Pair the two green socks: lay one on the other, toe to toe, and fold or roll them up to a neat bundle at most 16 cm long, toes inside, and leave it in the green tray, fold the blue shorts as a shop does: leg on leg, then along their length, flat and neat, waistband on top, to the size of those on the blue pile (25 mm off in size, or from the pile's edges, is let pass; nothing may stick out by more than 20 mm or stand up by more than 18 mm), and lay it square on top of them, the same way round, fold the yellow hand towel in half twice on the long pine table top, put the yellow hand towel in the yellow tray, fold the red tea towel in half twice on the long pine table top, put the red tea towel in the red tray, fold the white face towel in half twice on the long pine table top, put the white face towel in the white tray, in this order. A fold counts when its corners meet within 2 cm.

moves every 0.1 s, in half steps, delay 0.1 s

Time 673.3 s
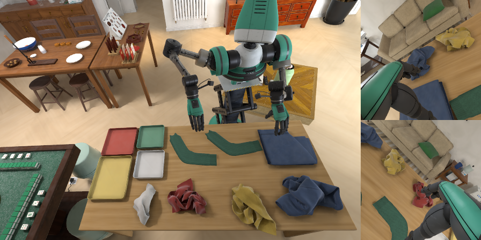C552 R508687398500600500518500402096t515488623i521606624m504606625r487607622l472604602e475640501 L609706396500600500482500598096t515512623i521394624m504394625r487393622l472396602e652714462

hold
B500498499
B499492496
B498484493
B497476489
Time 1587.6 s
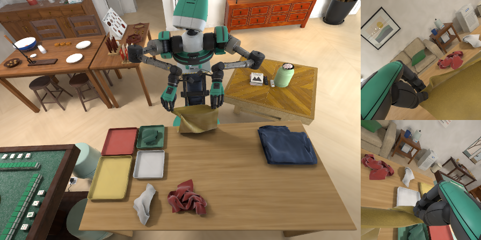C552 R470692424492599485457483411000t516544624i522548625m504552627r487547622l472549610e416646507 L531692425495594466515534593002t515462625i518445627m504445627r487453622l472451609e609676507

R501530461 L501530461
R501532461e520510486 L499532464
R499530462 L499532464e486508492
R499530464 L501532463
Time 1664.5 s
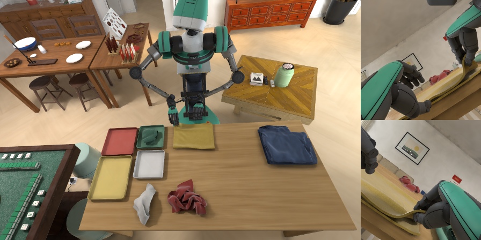C552 R470764452512569429511428431000t515535626i521551626m504548626r487547622l473549609e399696526 L504765463481550415511587549040t515481624i521426625m504426625r487425622l473423609e592725527

R499504503
R500504504
R500504504t503527490
Rt503526490i496488495
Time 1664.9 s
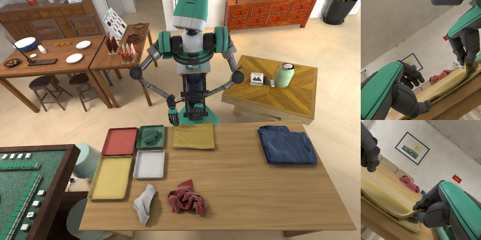C552 R470765453512569429511428431000t514537625i524550626m504549627r487547622l473549609e399697526 L504765463481550415511587549040t515481624i521426625m504426625r487425622l473423609e592725527

R499502503
R499502503
R499502503
hold
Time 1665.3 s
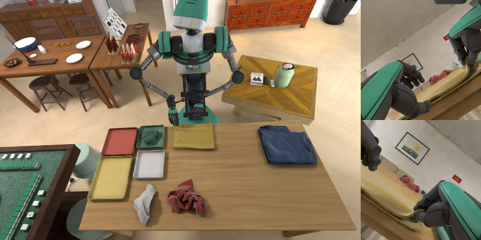C552 R470765453512569429511428432000t513538625i521551626m504549627r487547622l473549609e399697526 L505765463481550415511587549040t515481624i521426625m504426625r487425622l473423609e592725527

hold
R500500500
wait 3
R500496500
R501492497503502501500
R500488496 L498500501
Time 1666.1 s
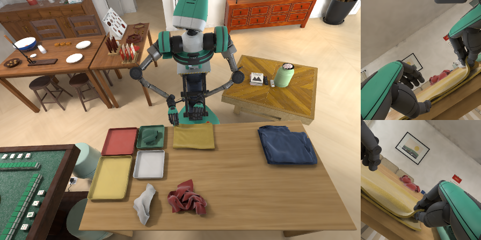C552 R470765453511570429511428431000t513538625i521551626m504549627r487547622l473549609e399697526 L504765463481550415511587549040t515481624i521426625m504426625r487425622l473423609e592725527

R502482495504504500500 L496498500
R504476492506506500500 L496498500
R505470490507506502500 L496500500
R507468489509504501500 L496500500
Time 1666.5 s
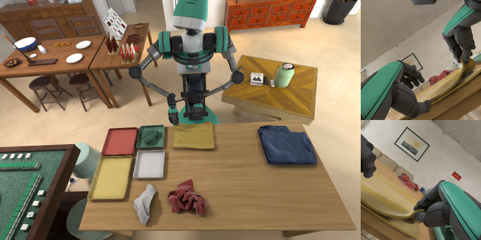C552 R471761452509572432509431428000t513538625i521551626m504549627r487547622l473549609e398695526 L504765463481550415511587549040t515481624i521426625m504426625r487425622l473423609e592725527

R507470489509504501500e498480490 L494500500
R506470487507504502500 L494500500
R506472487509504501500 L496500500
R506472487509504501500 L496498500
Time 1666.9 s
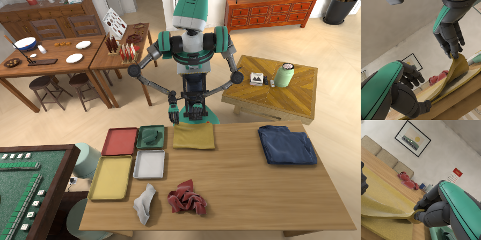C552 R472755449506576436507436424000t513538625i521551626m504549627r487547622l473549609e397692525 L502765463481550415511587549040t515481624i521426625m504426625r487425622l473423609e591725527

R508470486509504501500 L496498500
R510472486509504501500 L496500500
R510474486507502502500 L496500500
R508478486506502500500 L496500500
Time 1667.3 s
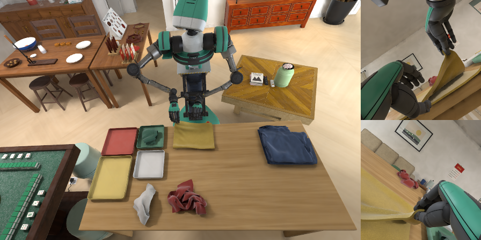C552 R473749446504581441505441420000t513538625i521551626m504549627r487547622l473549609e398689523 L502765462481550415511587549040t515481624i521426625m504426625r487425622l473423609e590726526

R506480487506502500500 L496500500
R505486492
R504492494
hold
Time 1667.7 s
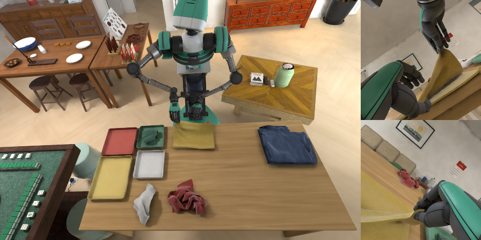C552 R475746444503583444505444418000t513538625i521551626m504549627r487547622l473549609e398687521 L501765462481550415511587549040t515481624i521426625m504426625r487425622l473423609e589726526

hold
R500498500
hold
R500498500502500499500
L499498496
L497498493
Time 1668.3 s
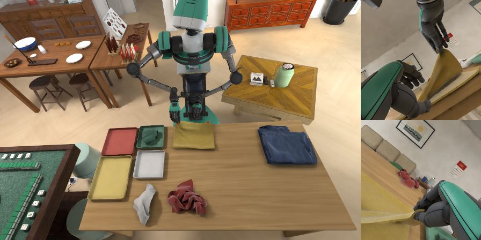C552 R475746444504583444505444417000t513538625i521551626m504549627r487547622l473549609e398687521 L501765462481550415511587549040t515481624i521426625m504426625r487425622l473423609e589726526

L494500485
L494500479
L495500474
L496498472
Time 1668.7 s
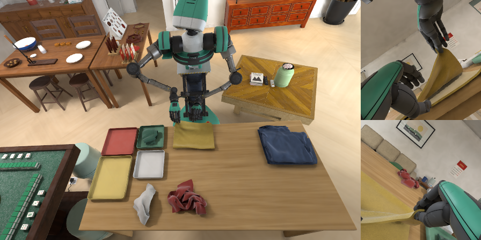C552 R475746444504583444505444417000t513538625i521551626m504549627r487547622l473549609e398687521 L500765459481550415511587549040t515481624i521426625m504426625r487425622l473423609e588726525

L498500471
L500500472
L501498474
L502498476
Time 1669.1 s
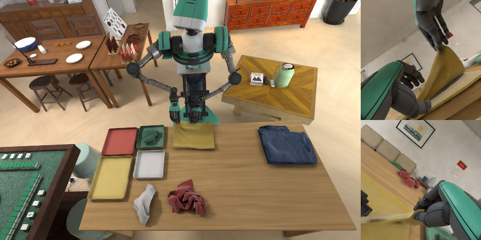C552 R475746444504583444505444417000t513538625i521551626m504549627r487547622l473549609e398687521 L499765452481550415511587549040t515481624i521426625m504426625r487425622l473423609e586725524

L506498476e498490488
L509500478
L516500481
L524502485498500501500
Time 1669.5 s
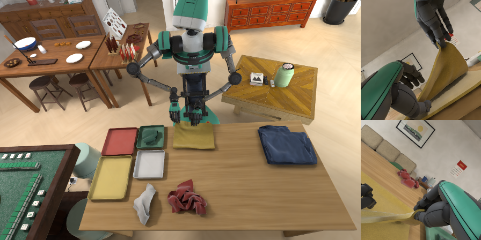C552 R475746444504583444505444417000t513538625i521551626m504549627r487547622l473549609e398686521 L501765447481550415511587549040t515481624i521426625m504426625r487425622l473423609e586724522

L530500489
L530500493498500501500
L530498500
L527498503497500499500
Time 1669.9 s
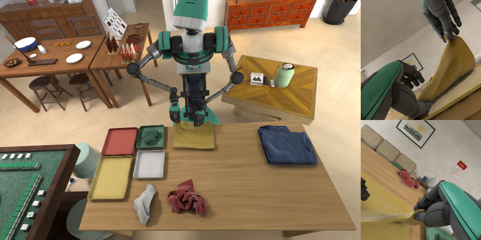C552 R475746444504583444505444417000t513538625i521551626m504549627r487547622l473549609e398686521 L507765445480549415510587548040t515481624i521426625m504426625r487425622l473423609e589722522

L529500504
L529500504498500501500
L530500506
L530500506498500501500
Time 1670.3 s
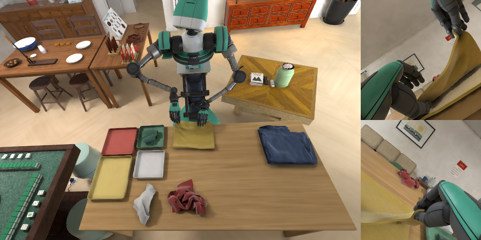C552 R475746444504583444505444417000t513538625i521551626m504549627r487547622l473549609e398686521 L513765446480548414511588546040t515481624i521426625m504426625r487425622l473423609e594721523

L530498506e522488502
L530500506
L529500504
L527500505
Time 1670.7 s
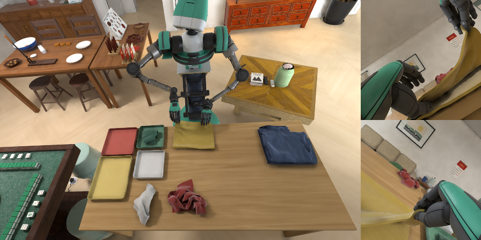C552 R475746444504583444505444417000t513538625i521551626m504549627r487547622l473549609e398686521 L519765447480547414511588546040t515481624i521426625m504426625r487425622l473423609e599719524

L527500505
L528500507
L528500507
L528500507
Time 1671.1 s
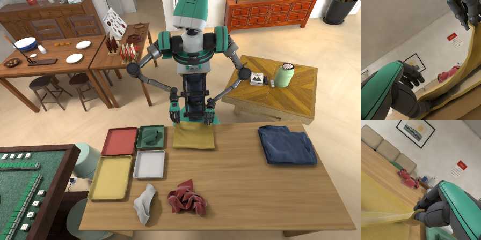C552 R475746444504583444505444417000t513538625i521551626m504549627r487547622l473549609e398686521 L525765448480547414511588546040t515481624i521426625m504426625r487425622l473423609e603717526

L526500505
L520498503
L514498503
L507500502
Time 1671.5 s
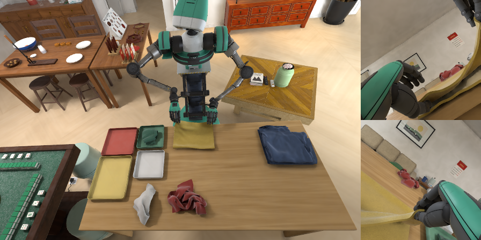C552 R475746444504583444505444417000t513538625i521551626m504549627r487547622l473549609e398686521 L530765449480547414511588546040t515481624i521426625m504426625r487425622l473423609e607716528

L503500501
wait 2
Lt500497500i500502500m500503500r500503500l500503500
Lt500495500i500505500m500505500r500505500l500506500
Lr500505500
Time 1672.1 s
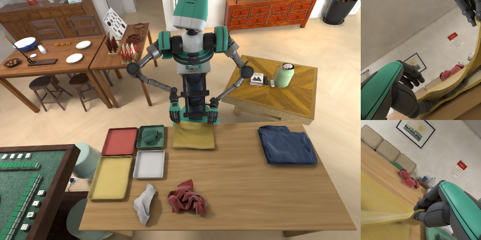C552 R475746444504583444505444417000t513538625i521551626m504549627r487547622l473549609e398686521 L531765449480547414511588546040t515481624i521426625m504426625r487426622l473424609e607715528

L501500502t500496500i500505500m500505500r500505500l500505500
Lt500497500i500505500m500505500r500505500l500505500
Lt500497500i500505500m500505500r500506500l500505500
Lt500496500i500505500m500505500r500506500l500505500
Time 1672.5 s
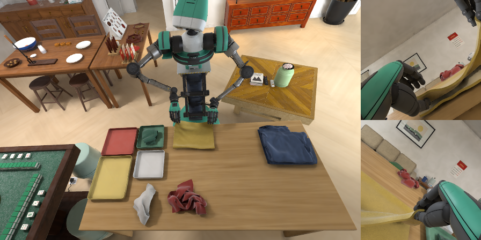C552 R475746444504583444505444417000t513538625i521551626m504549627r487547622l473549609e398686521 L531765450480547414511588546028t515475624i521432625m504433625r487432622l472431609e607715528

Lt500496500i500505500m500505500r500506500l500505500
Lt500496500i500505500m500505500r500506500l500505500
Lt500496500i500505500m500505500r500506500l500505500
Lt500496500i500505500m500505500r500506500l500505500
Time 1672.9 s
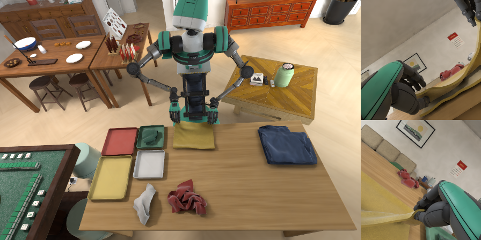C552 R475746444504583444505444417000t513538625i521551626m504549627r487547622l473549609e398686521 L531765450480547414511588546018t515471624i521438625m504439625r487440622l472437609e607715528

Lt500496500i500505500m500505500r500506500l500505500
Lt500496500i500505500m500505500r500506500l500505500
Lt500496500i500505500m500505500r500506500l500505500
Lt500495500i500506500m500505500r500506500l500505500
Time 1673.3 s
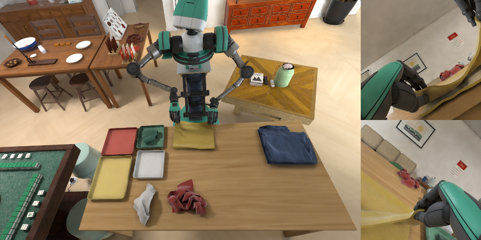C552 R475746444504583444505444417000t513538625i521551626m504549627r487547622l473549609e398686521 L531765450480547414511588546007t515467624i521444626m504445625r487447622l472443609e607715528

Lt500495500i500506499m500505500l500505500
Lt500494500i500507499m500505500l501505500
L501500502t500493499m500505499
L501502504t500493498m500502499
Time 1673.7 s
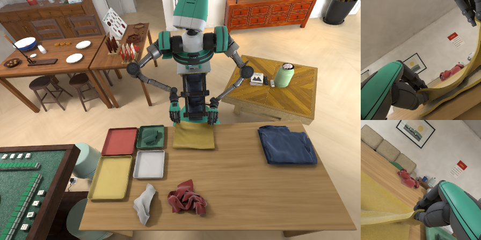C552 R475746444504583444505444417000t513538625i521551626m504549627r487547622l473549609e398686521 L531765450480547414511588546001t515465625i521448626m504450626r487453622l472449609e607715528

L502502506t501484495i499509497m500505498l500501500
L502502506t502476491i498513495m501507496
L503504507t502474490i498514494
L501504508
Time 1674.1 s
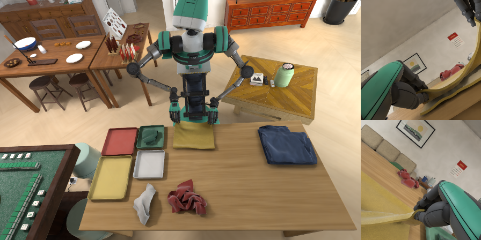C552 R475746444504583444505444417000t513538625i521551626m504549627r487547622l473549609e398686521 L531765451480547414511588546000t515465625i521449626m504451626r487453622l473451609e608715529

L500504506
L500502506
L501502504
hold
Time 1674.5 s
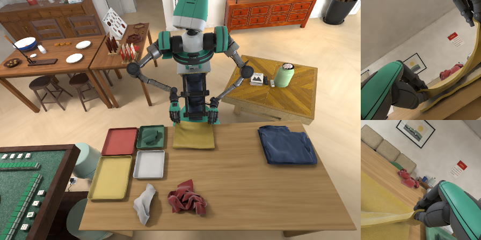C552 R475746444504583444505444417000t513538625i521551626m504549627r487547622l473549609e398686521 L531766452480547414510588546000t515464625i521449626m504451626r487453622l472451609e608716529

hold
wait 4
L500494500502500499500
R498500501 L499486498504500499500e508488493
R496500500 L499474492508498499500
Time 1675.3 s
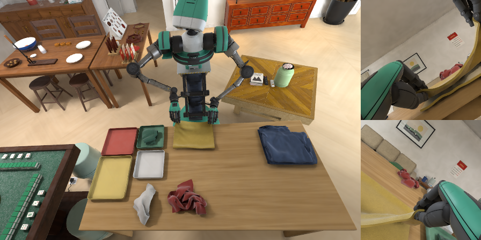C552 R475746444504583444505444417000t513538625i521551626m504549627r487547622l473549609e398686521 L532766452480547414511588546000t515464625i521449626m504451626r487453622l472451609e608716529

R495498498 L497464486512498498500
R494496496 L497452482516496496500
R492496495500498500500 L498444477518496496500
R492496495 L497444475518498497500
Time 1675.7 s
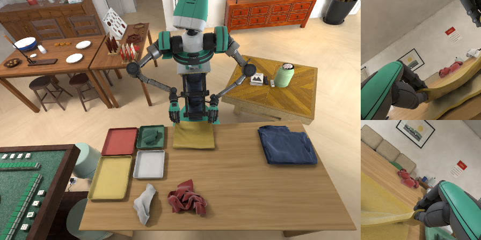C552 R474746443504583444505444417000t513538625i521551626m504549627r487547622l473549609e398686522 L531759450483555418511584554000t515464625i521449626m504451626r487453622l472451609e611711528

R493494492500498500500 L497446474518498497500
R493488488498498501500e496488500 L498448471516498496500e510468481
R492482484496496500500e496486501 L498448467514498497500
R492474478493496498500 L499450464514496497500
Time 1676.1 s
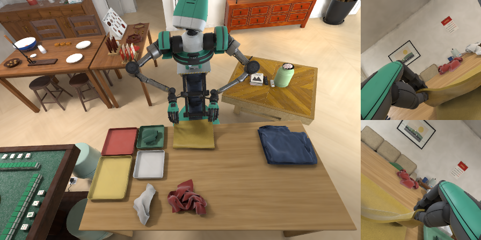C552 R472744442504583444506444417000t513538625i521551626m504549627r487547622l473549609e397685522 L531748444486565426512576564000t515464625i521449626m504451626r487453622l472451609e615705526

R493466475491496499500 L499452462512496498500
R493460470489496500500 L500454460512498498500
R494458466489496500500 L500454455512498498500
R495460463493496498500 L502458454512498498500
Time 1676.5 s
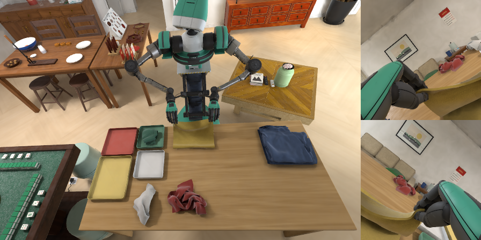C552 R471737436507579439508439421000t513538625i521551626m504549627r487547622l473549609e396682523 L531738436489572432512569571000t515464625i521449626m504451626r487453622l472451609e615699521

R494462462496498500500 L502462454510498498500
R495464459500500500500e507480485 L500464453510500498500
R498466456504500500500e510476481 L500464453510500498500e488472473
R498464449507500502500e513474478 L501466451510500498500e487470471
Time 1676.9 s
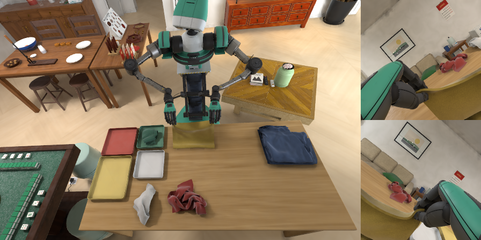C552 R469729428508577437509436423000t513538625i521551626m504549627r487547622l473549609e396679522 L531731426490578438512563577000t515464625i521449626m504451626r487453622l472451609e613695516

R499464447509500501500 L502466448508500499500e483470472
R499468447511500502500 L502472448508500499500
R501470444511500502500 L501472446508500499500
R501480444511500502500 L501482446508500499500
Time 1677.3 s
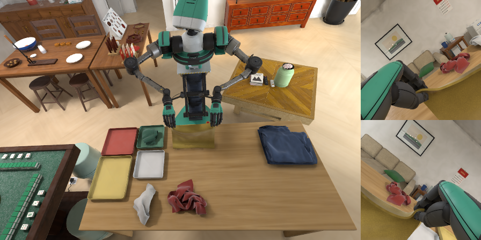C552 R469722416507581442510442419000t513538625i521551626m504549627r487547622l473549609e400674517 L531724415491582443513557581000t515464625i521450626m504451626r487453622l472451609e609689510

R501488444509500501500 L501488444508500499500
R500496442509500501500 L502496442508500499500
R499504441509500501500e539486466 L502502442508500499500
R499508441507500502500e543488467 L499508441506500500500e460488472
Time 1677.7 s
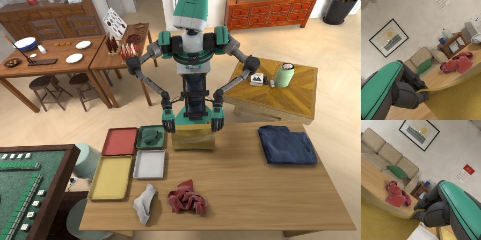C552 R469720404507586449511448415000t513538625i521551626m504549627r487547622l473549609e406670510 L531722404492586449513552585000t515464625i521450626m504451626r487453622l472451609e603686505

R499514441504500500500e546496468 L499516441506500498500e453490473
R499516445504500500500e547502472 L501516444504500499500e453494477
R499524451e546512474 L500524453e454502481
R499524462 L499524464e463506486
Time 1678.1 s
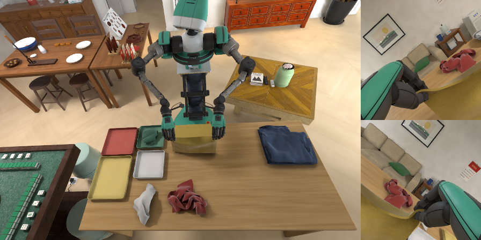C552 R469723392506588453511453413000t513538625i521551626m504549627r487547622l473549609e416669503 L531725391492588453514547587000t515464625i521450626m504451626r487453622l472451609e594684499

R499528475 L499528475
R499522485 L501524485
R499514492 L501514491
R501506497 L501506497
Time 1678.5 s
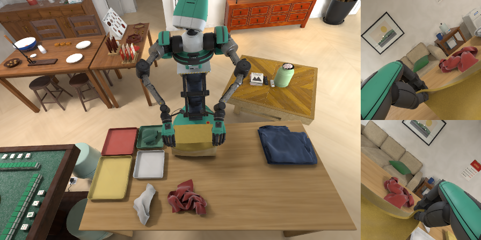C552 R469728385506588454511453412000t513538625i521551626m504549627r487547622l473549609e422672500 L531730385492588453514547587000t515464625i521450626m504451626r487453622l472451609e587685497

hold
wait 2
R498500501
hold
L501500502502500499500
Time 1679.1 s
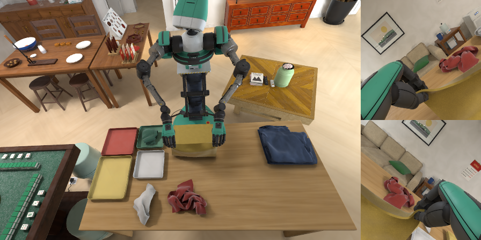C552 R469729385506588453511453413000t513538625i521551626m504549627r487547622l473549609e423673500 L531731384492588453514548587000t515464625i521450626m504451626r487453622l472451609e586686497

R500498504 L500498504
R499494509 L500494506
R500488517 L499488515
R503486525 L501484525
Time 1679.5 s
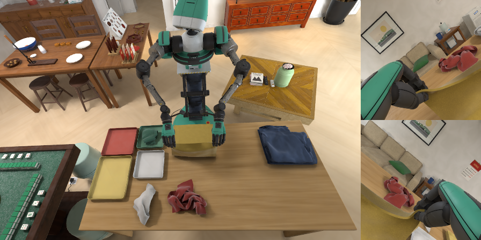C552 R469729386506588453511453413000t513538625i521551626m504549627r487547622l473549609e422673500 L531731385493588454514547587000t515464625i521450626m504451626r487453622l472451609e587686497

R500486534 L503484535
R500486540 L503488542
R499490543e466490519 L500492545500500500500
R500498545500500500500e469494520 L500498545498500501500
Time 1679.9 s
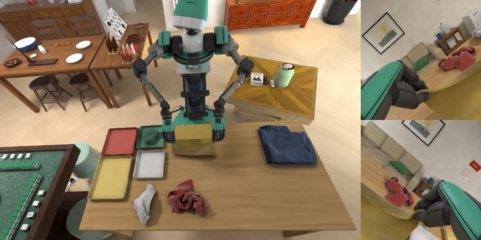C552 R469726392506588453511453413000t513538625i521551626m504549627r487547622l473549609e415672503 L531728392493588454514547587000t515464625i521450626m504451626r487453622l472451609e593686500

R500510545498500501500e470506522 L500506545496500501500
R500514547496500500500e468516523 L500514545494500500500
R500520547493500498500e470522524 L500522545494500500500e527518520
R500520545491500499500e473522525 L500522545494500500500
